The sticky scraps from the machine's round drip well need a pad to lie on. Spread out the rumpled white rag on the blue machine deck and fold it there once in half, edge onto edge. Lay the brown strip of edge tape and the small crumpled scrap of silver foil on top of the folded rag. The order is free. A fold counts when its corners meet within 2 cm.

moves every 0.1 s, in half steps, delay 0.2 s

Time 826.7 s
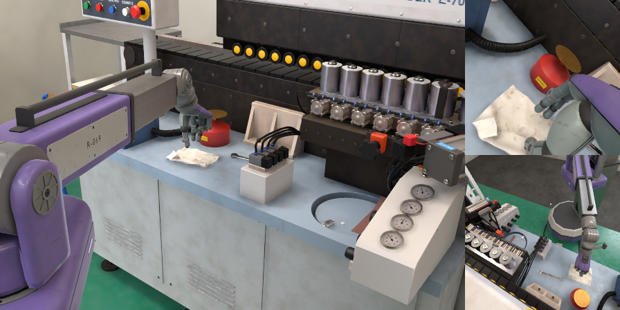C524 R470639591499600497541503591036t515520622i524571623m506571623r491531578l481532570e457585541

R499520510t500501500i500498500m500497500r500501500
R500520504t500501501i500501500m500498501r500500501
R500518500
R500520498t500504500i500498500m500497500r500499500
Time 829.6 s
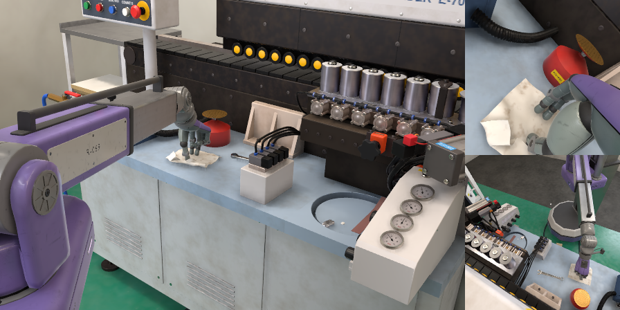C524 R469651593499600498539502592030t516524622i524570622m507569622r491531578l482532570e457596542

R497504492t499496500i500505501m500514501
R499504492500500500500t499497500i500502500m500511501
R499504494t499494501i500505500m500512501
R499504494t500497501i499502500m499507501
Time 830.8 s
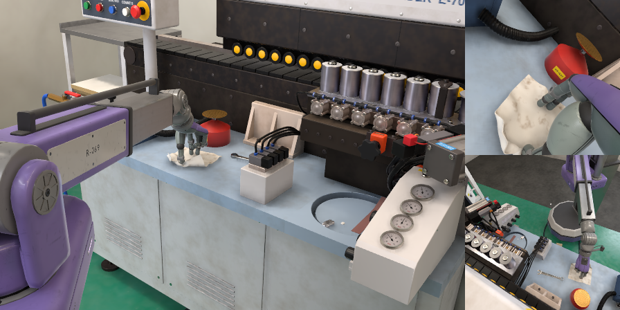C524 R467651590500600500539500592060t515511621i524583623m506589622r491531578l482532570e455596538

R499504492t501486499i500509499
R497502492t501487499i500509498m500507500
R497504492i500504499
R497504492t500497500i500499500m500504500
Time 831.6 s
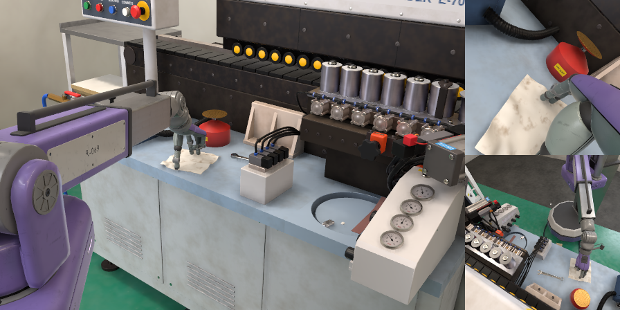C524 R466651587500600500539500592093t515491621i524596621m506605622r491531578l482532570e454597536

Rt501533498i499486502m500481500r500499496
R502506500t501523499m500488500r500499496l502499496
Rt501510499i500494501m500494500r500499496l501499496
Rt500497500i500498500m500497500r500499496l501499496
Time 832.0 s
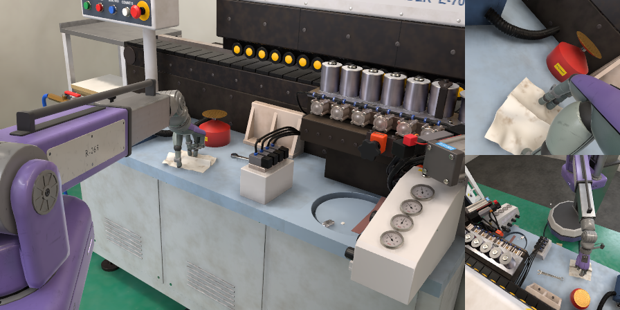C524 R466651586500600499539501592060t515512622i523586623m506588623r492531575l483531567e454596535

Rt500493501i501500500m500499500r500499496l501499496
Ri500500499r500499496l501500497
Rt500494501m500499500r500500496l500501499
Rt500494501r500501498l500501502
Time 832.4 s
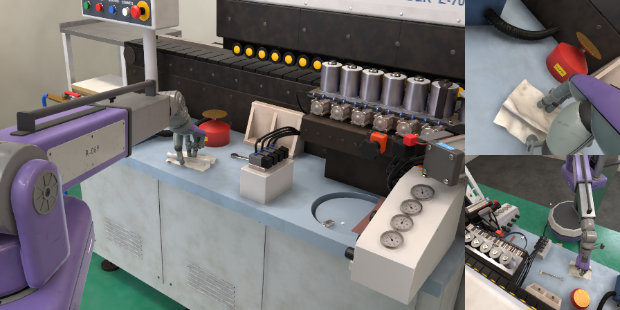C524 R466651587500600500539500592046t516522621i523581624m506584623r492529571l483530562e453597535

Rt500495501i500498500m500498500r500501500l500501504
Rt500496501m500497500r500501502l500501505
R500506496t500496501i501499500m500498500r500500502l500500502
R499506494500504500500t499489502i501507500m500505501r500500503l500500504
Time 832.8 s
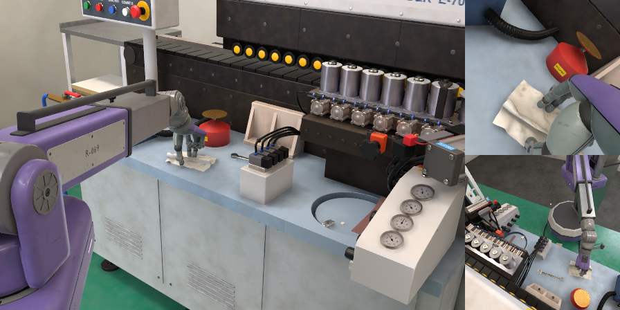C524 R466651587500600500539500592048t516519621i523581623m506583622r492530570l483531561e454597535

R497506494500508500500t499479502i501517498m500515501r499501503l500500504
R495506491502508500500t500474501i500521497m500520501r499501503l500500505
R495508491502508500500t501476499m500518499r500501503
R495508491502508498500t501480497m500509499l500501502
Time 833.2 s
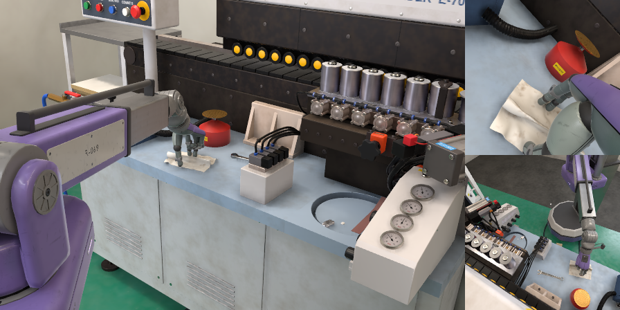C524 R466651586500600500542500591065t514510623i524591622m506591624r492531574l483531566e453596535

R495508493502508498500t502487497r500500502l500501502
R493506493502508498500t502492498
R493504493502510500500t502496499m500499500l500501502
R493502491502510500500t502498500
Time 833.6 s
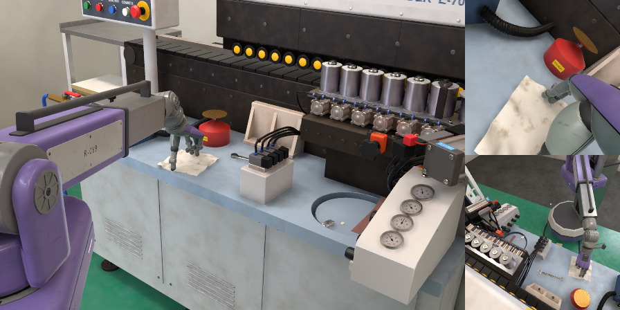C524 R465652585500600501546499589093t514487620i524601620m506605622r492531578l482531569e451597534

R493502493500508500500t502500501
R493502493500508500500t502501501m500499501
R492502495500508500500t502503501
R493502493502510500500t502503501
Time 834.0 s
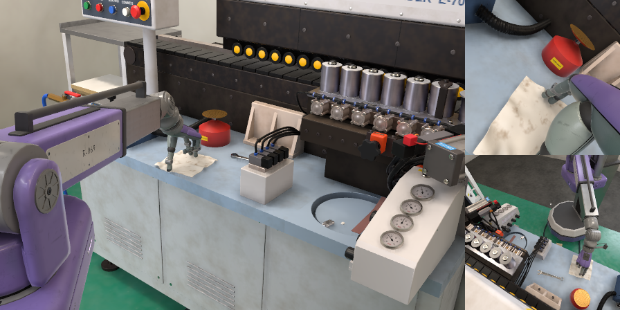C524 R463652584500600501552499586093t515486621i524601620m506603622r491531578l482532570e448597533

R492502495500510500500t502504501
R492502495500508500500t502504501
R492502495500506498500
R496502496502504498500t502503500
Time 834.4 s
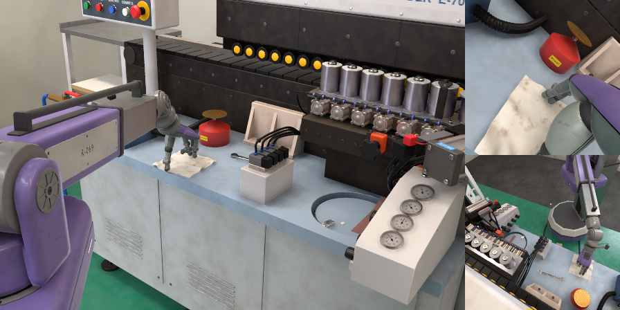C524 R462651583500600501557499582093t515490622i524601620m506604623r491531579l482532570e446597533

R498502498m500499500
R500502500502502500500
Rt503502501
hold
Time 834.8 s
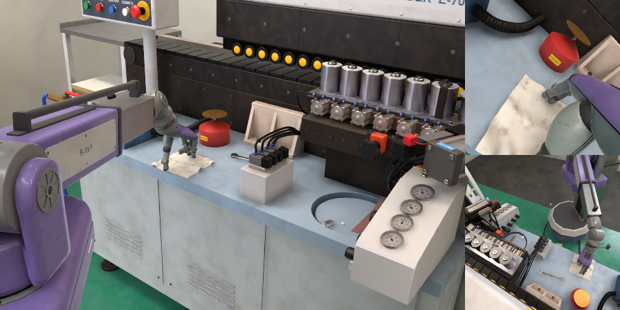C524 R461651583500600501558499581093t515492622i524601620m506603623r491531579l482532570e444597533

hold
R500494496504500496500t503503501
R499484492507500495500t502503500i500499500
R497476490511500493500t500502500
R497474490513500491500t499513502i500494502m500494501r500499497l501500499
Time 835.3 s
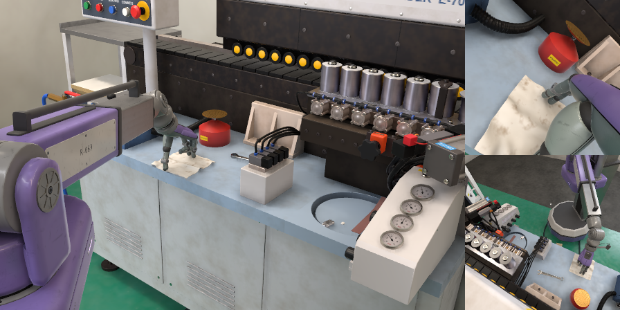C524 R461651583501600502559498581093t516493622i524601620m506602623r491531579l482532570e444597533

R495478487515500489500t498501500i500501500m500499500r500500499l500500501
R493482485517500488500t499502499i500499500m500497499
R490486479520500486500t499499498i500498500m500498499
R487490473522500484500t500502499i500496501m500496499
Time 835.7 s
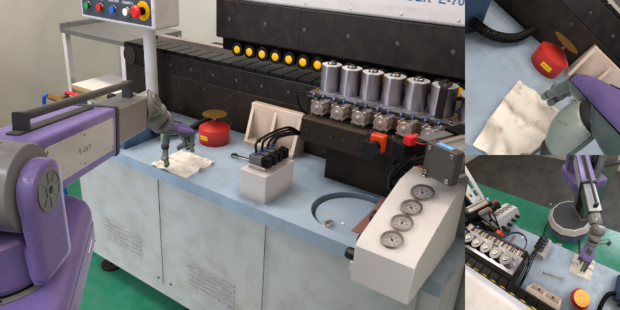C524 R460646581507599510558487580085t516499623i524599621m506600624r491531578l482532570e441595528

R485496470522500484500t500505500i500494502m500495500
R485498470524502482500t500502500i500491502m500498500
R485504470526502483500t500513501i499487502m500493501r500499498l501500499
R485508470526500481500t500501500i500496501m500498500r500500499l501501500
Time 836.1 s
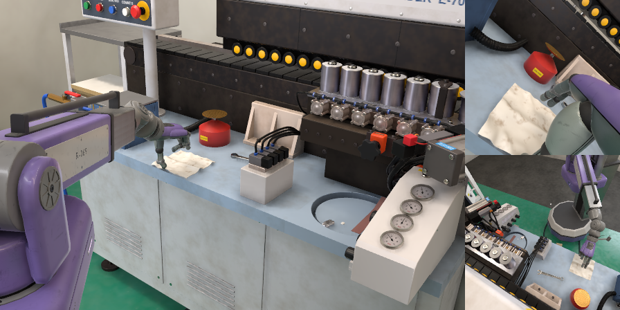C524 R458645577518595524556470577079t515501622i524594622m506595623r491531578l482532570e435599518

R485512472526500481500t500502500i500498500m500495500r499500500
R485512472528500479500t500499500m500495500r500500501l500501501
R485512474526500481500t500502500i500497500
R488510477524500484500t500504500i500496500m500495500
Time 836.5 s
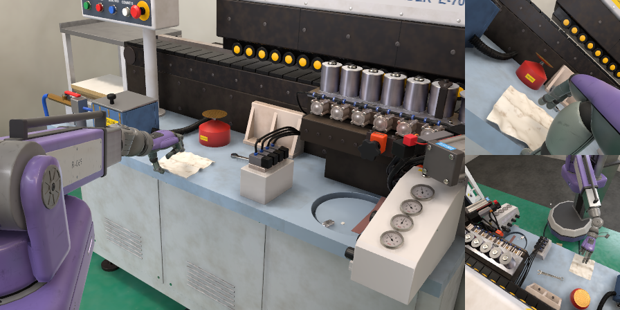C524 R456646572530586541551450570069t515505622i524587623m506591623r491531578l482532570e429607507

R490512483517500488500t500504500i500495500m500495500r500500499
R491514485513500491500t500505500i500496500m500495500
R495518489509500495500i500495500m500495500
R497520492506500497500t500503500i500496500m500495500
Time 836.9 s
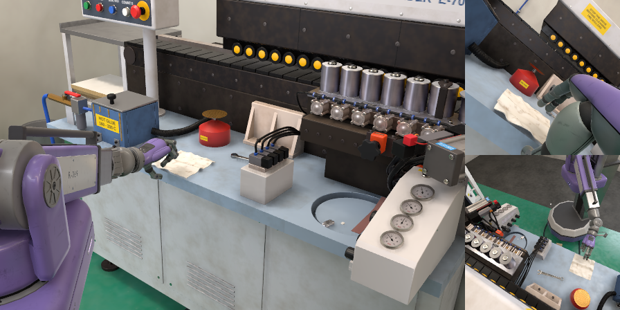C524 R453648568538576552545435562059t515509622i523582623m506584623r491531579l482533570e425617500

R500520496t500506500i500495500m500495500
R502520498t500504500i500496500m500495500
R504518500t500506500i500495500m500495500
R504516502t500503500i500496500m500495500
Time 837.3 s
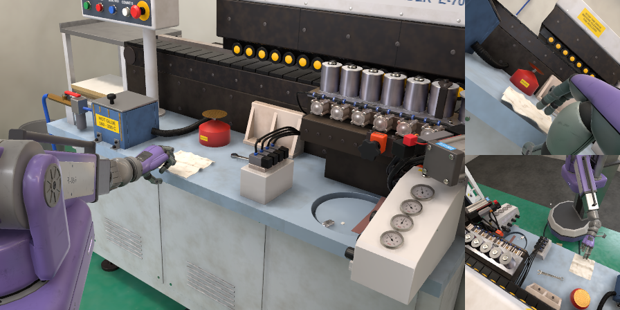C524 R453652567540573555543432559048t515515622i523577623m506578623r491531578l482533570e424623498

R502512502
R502510500t500502500
Rt500504500
R502502498t500501500m500499500
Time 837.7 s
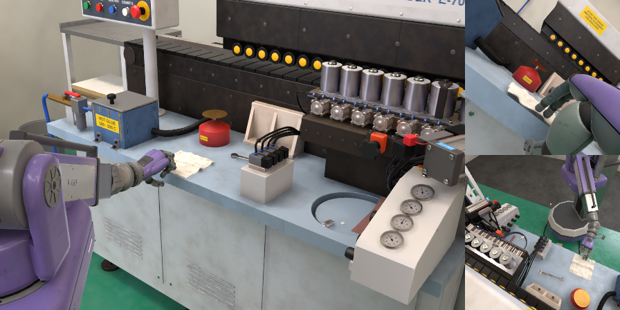C524 R453655568540573555543432559039t515518622i523573623m506573623r491531578l482533570e424626499

Rt500507499i500495500m500495499r500500498l501500499
Rt499502500i500499500m500499500r500500499l500500501
hold
R500500498t500501500i500498500m500498500l500500501
R498498496t500504499i500495499m500497499
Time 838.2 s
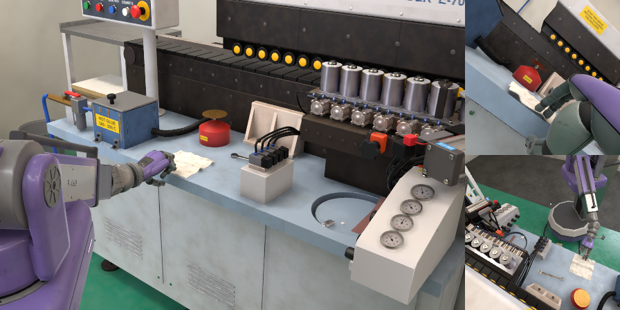C524 R453656568540573555543432559034t515523622i524573623m506572623r491531578l481532570e424627499

R497498494t500501500i500497500m500499500
R495496491t500503500i500495500m500496500
R495496491t500502500i500497500m500498500
R495494493t500499500m500499500
R496494496t500502500i500495500m500497500
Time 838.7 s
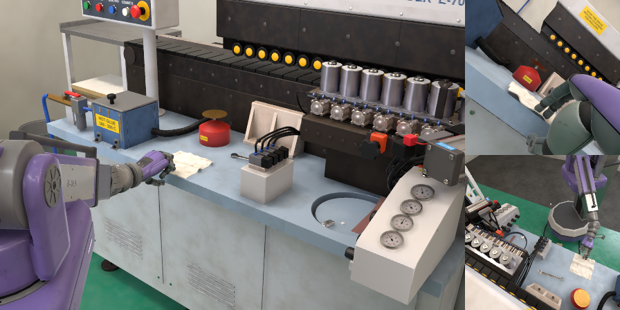C524 R453656567540573555543432559031t515525622i524571623m506571623r491531578l481532570e423626498

R500494498t500504500i500493500m500494500
R502492500i500493499
Rt500504500i500493499m500494500
R502492502t500504500i500494499m500494500
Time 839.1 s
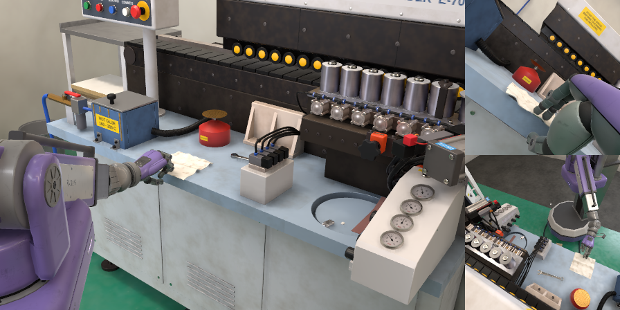C524 R452655566540573555543432559024t515527622i524566623m506567623r491531578l481532570e423625497

R504492502t500504500i500497499m500494499
R504492502t500504500i499496499m500494499
R504492500t500504500i500496499m500494500
R502492500t500504500i500501500
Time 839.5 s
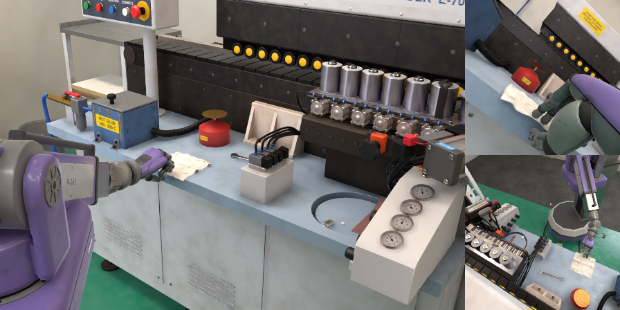C524 R452654567540573555543432559013t515532622i524560622m506561623r491531578l481532570e423624498

R502492500t500504500m500496500
R500494500t499504500i500502501m500495500
Rt499504500i500502501m500495500
Rt500505500i500501500m500495500
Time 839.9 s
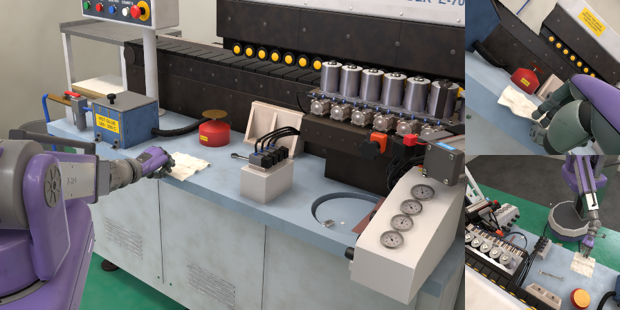C524 R453652567540573555543432559004t516537622i524558622m506554623r491531578l481532570e424623498

Rt500505500i500498500
Rt500506499m500496499
Rt500507499i499500500
Rt500507499i500499500
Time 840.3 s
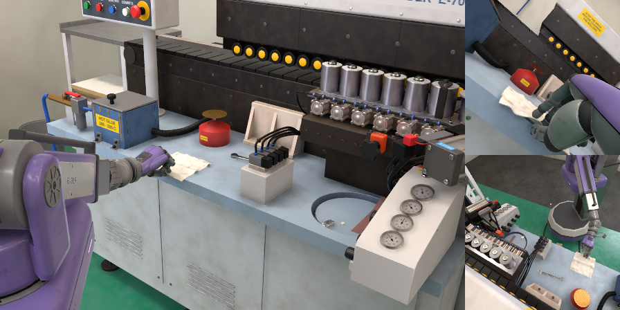C524 R453652567540573555543432559001t515540623i524559622m507551624r491531578l481532570e423623498

Rt500507499i500496499
Rt500502499
R502496500498500500500i500495499
R504488502493500505500i500495498
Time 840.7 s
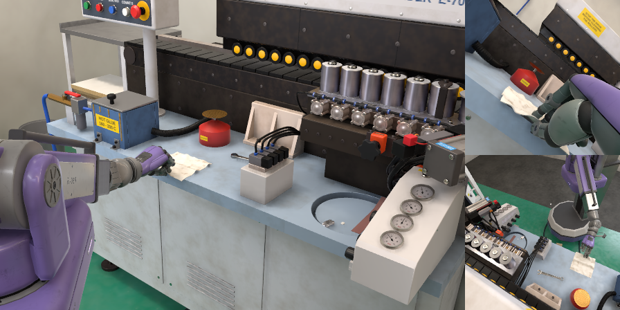C524 R453652567540573555543432559000t515542624i524556622m507553625r491531578l481532570e423623498

R507478507487500511500i500495499
R509474509480500514500t500505498i499497499m499495498
R511472511478500516500t501512495i498497499m499492496r500499498l501500499
R513472513476500518500t501519492i497494498m498488494r500499496l502499496
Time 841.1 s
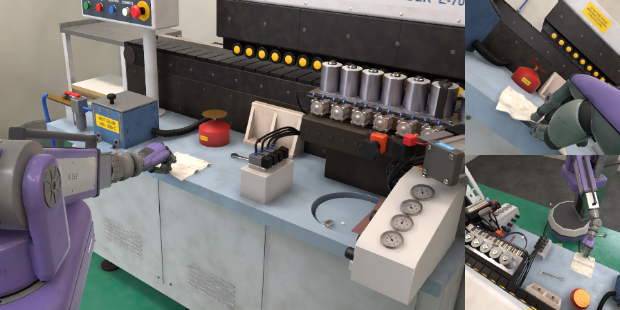C524 R453650568537578550546438563000t515540624i525552620m507551625r491531578l481532570e424619499

R511474513478500516500t502523490i498492497m498487493
R505482509485500511500i498492497r500499496l502499496
Rt503522490r500499496l502500496
Rr500499496l501499496
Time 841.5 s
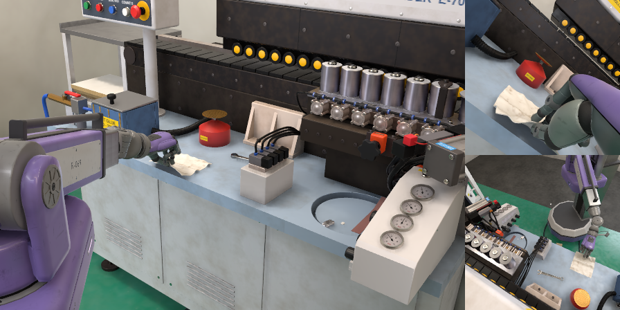C524 R455646570528588538552453571000t515541623i524551620m506550624r492531575l483531567e428608504

Rr500499496l501499496
Rr500499496l501499496
R508494505493500505500r500499496
R514488516482500514500r500499496l500500498
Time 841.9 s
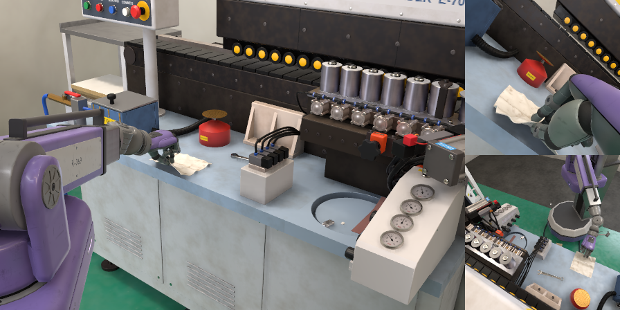C524 R455645570527589536553455572000t515541623i523551620m506550624r492529571l483530562e429606506

R518486524472500521500r500499496l500501498
R517484526470498523500r500500496
R519486526470498523500l500501499
R519488526470500523500r500500497
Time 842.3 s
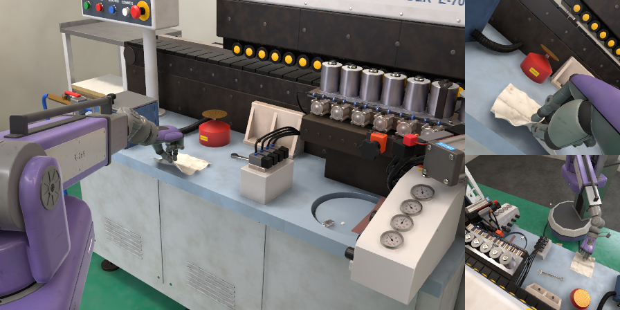C524 R457644573518595524557470577000t515541623i523551620m506550624r492528567l483530558e432600511

R519494528470500523500r500500497
R519496528470500523500
R521498528470500523500r500501498
R523500529470500523500
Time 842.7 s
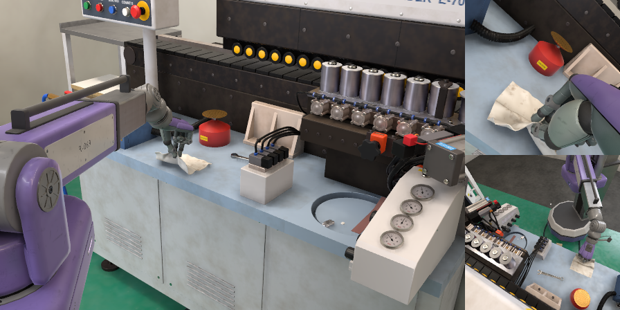C524 R460643578503600504559495581000t515541623i523551620m506550624r492528564l483531557e441591525

R523506530470500521500
R525510533470500521500
R523514532472500519500
R521516528478500516500
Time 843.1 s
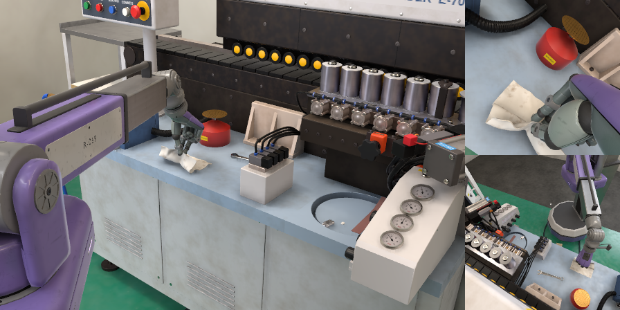C524 R463643582489598486558518579000t515541623i523551620m506550624r492529564l483531557e451586540

R520518524485500513500
R518520522491500509500
R511514515495500506500
R505506507498500502500
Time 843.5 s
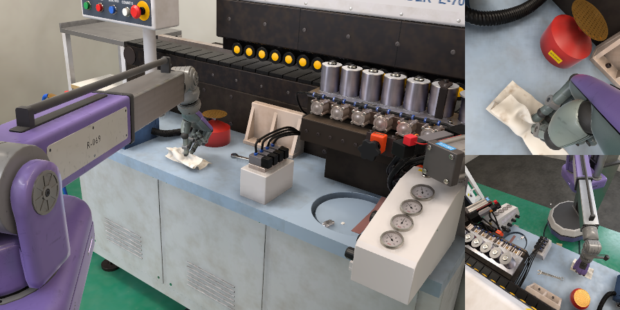C524 R468647588478593470555538575000t515541623i523551620m506550624r492529564l483531557e460587555

hold
hold
hold
hold
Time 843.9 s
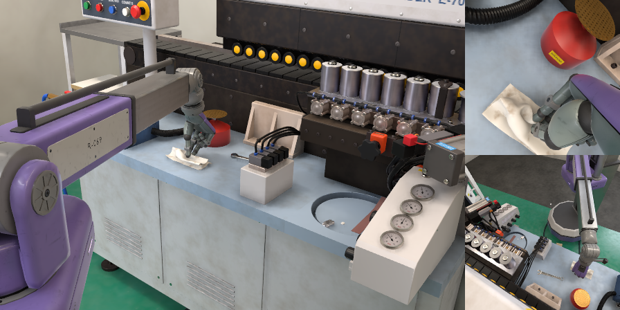C524 R469649590476592468554540574000t515541623i523551620m506550624r492529564l483531557e463589558

R498484498
R496468496
R495460493502500498500
R493460491
R489462489504500498500
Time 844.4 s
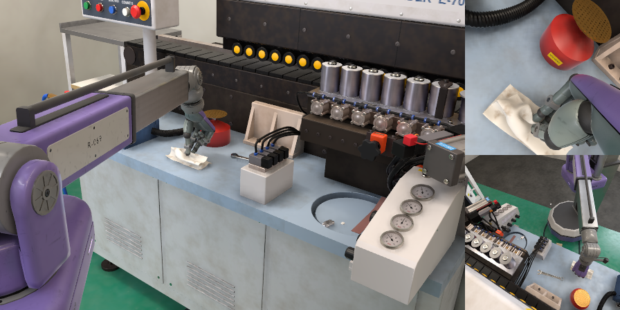C524 R468646590476592468554539574000t515541623i523551620m506550624r492529564l483531557e462586558

R489464489504500496500
R493478491
R496488496
hold
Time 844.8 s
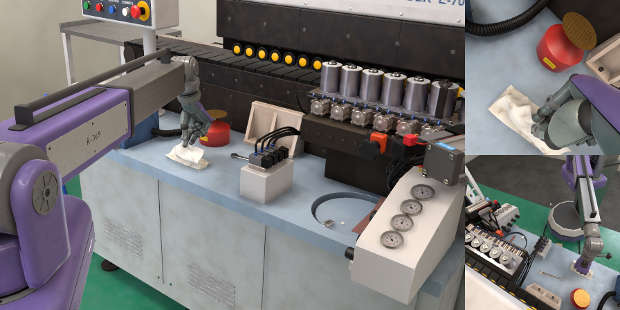C524 R467639588478593471555537575000t515541623i523551620m506550624r492529564l483531557e460580555

hold
hold
hold
hold
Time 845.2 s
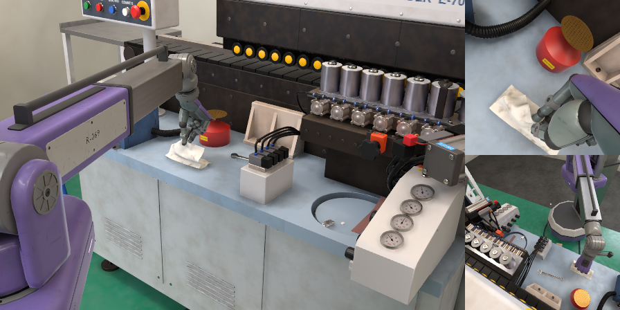C524 R466638588479593471555536575000t515541623i523551620m506550624r492529564l483531557e459579554

hold
hold
R507500509504500498500
R514502518506500497500
R516508522506500497500
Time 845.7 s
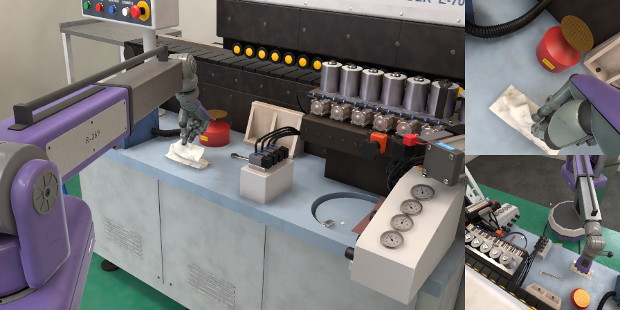C524 R466638588479593471555536575000t515541623i523551620m506550624r492529564l483531557e459579554

R514516522504500496500
R512524519504500496500
R513528515504500496500
R509528511504500496500
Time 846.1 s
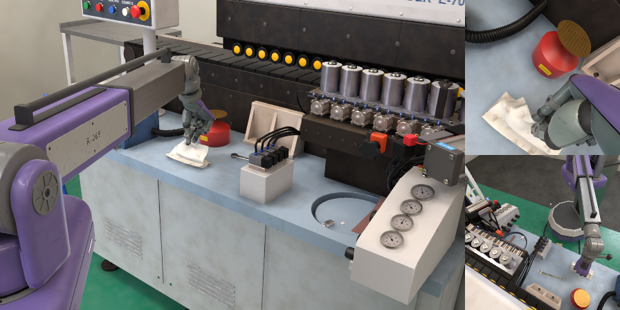C524 R469639591480594474556533576000t515541623i523551620m506550624r492529564l483531557e461581556

R507526509
R504526504504500498500
R502524500
R500516498502500498500
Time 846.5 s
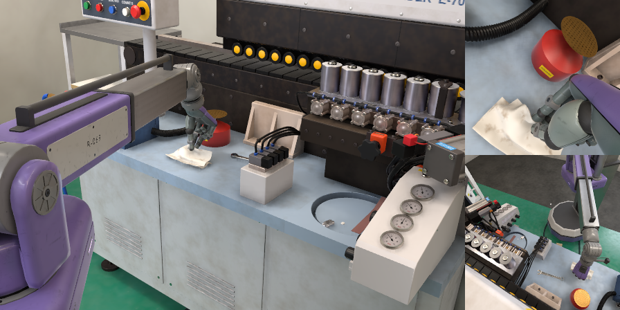C524 R471646595483596476556530577000t515541623i523551620m506550624r492529564l483531557e461587558

hold
hold
hold
hold
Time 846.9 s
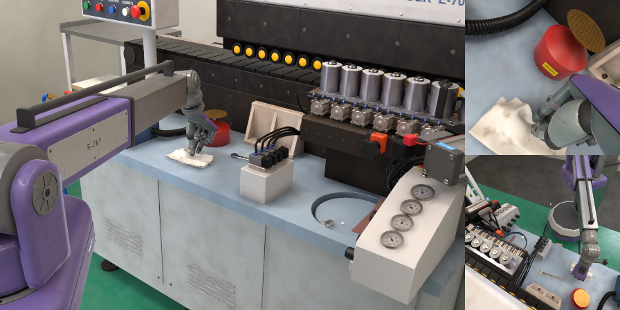C524 R471649595484596477557528578000t515541623i523551620m506550624r492529564l483531557e461590558

hold
R498496500
hold
hold
R500498498
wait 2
R496498496502500498500
R493500493
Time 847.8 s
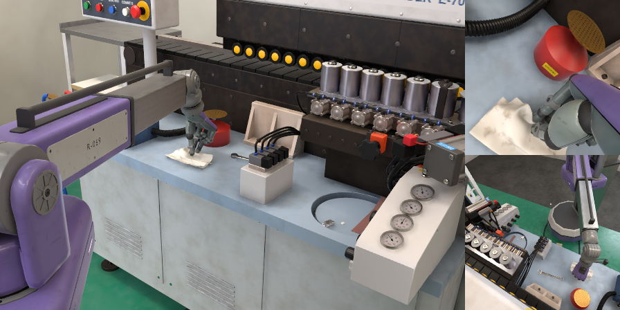C524 R471649595484596478557528578000t515541623i523551620m506550624r492529564l483531557e461590558

R489500491504500498500
R489500491504500498500
hold
hold
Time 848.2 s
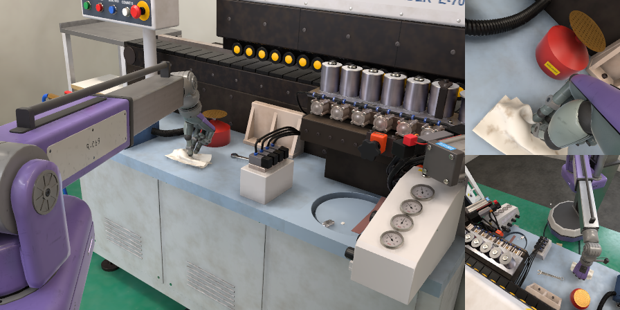C524 R470649594485597479557526578000t515541623i523551620m506550624r492529564l483531557e460590556

hold
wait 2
R502500502502500498500t502519491i498494498m499490494r499500500l500500502
R504500504504500496500t501513495i499497499m499494496r499500506l500501504
R506498505509500495500t500502498i500503501m500504499r499501506l500501510
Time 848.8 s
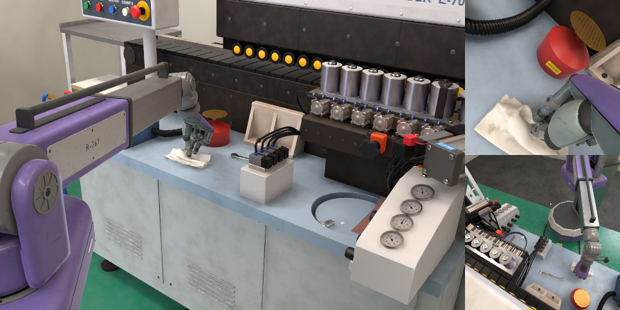C524 R469650594485597480557525578000t515541623i523551620m506550624r492529564l483531557e459591555

R506496505511500493500t500501499i501502501m499501499r500502512
R504496504511500491500t500498499i501505501m500505499
R504494504513500489500t500499500i500502501m499502499l500501504
R504492502513500491500t500496499i500505501m499506499l500501505
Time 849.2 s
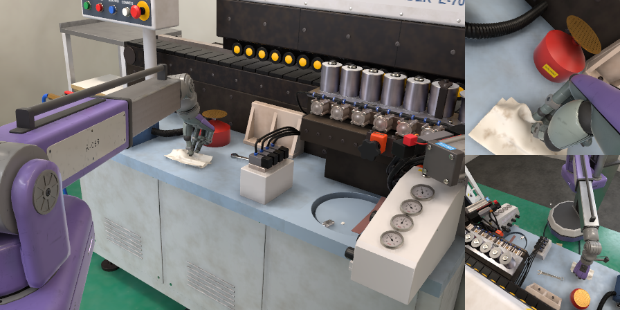C524 R470650595489598485558518580000t515541622i524554621m507553623r492530574l482532565e458592554

R502488502513500491500t500498500i500501500m500502500
R500478500511500491500t500496500i500503501m500504500
R500466498511500491500m500501500l500500501
R499460492509500493500t500495500i500505501m500505500
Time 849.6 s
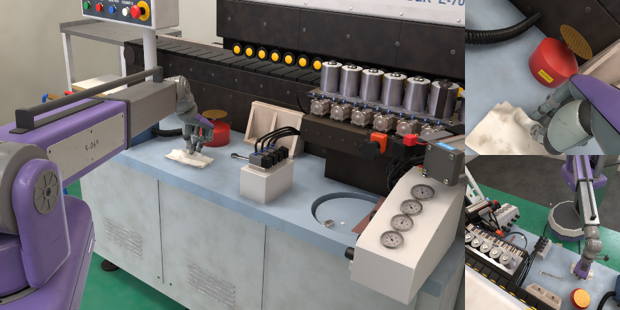C524 R471648597495600494559508581005t515538622i524558622m506558623r492531578l482533570e456592551

R496458483509500495500t500498500i500501500m500501500
R491460467506500497500t500496500i500504501m500504500
R489464453506500497500t500499500i500501500m500501500
R489468449504500496500t500495500i500505500m500505500
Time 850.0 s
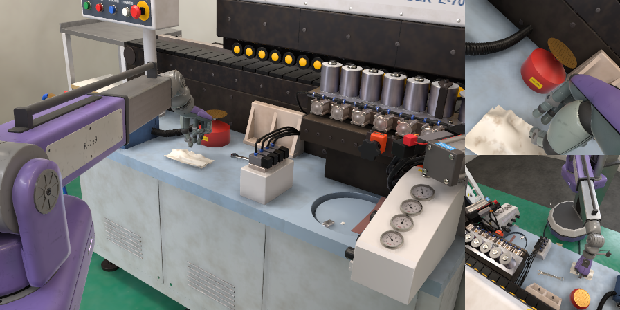C524 R471641595500600500559500581012t515534622i524561623m506561623r492531578l482532570e453588546

R491474455t500493500i500507500m500507500
R493484473502500498500t500491500i500509500m500509500
R497492488t500493500
R500496498500500500500
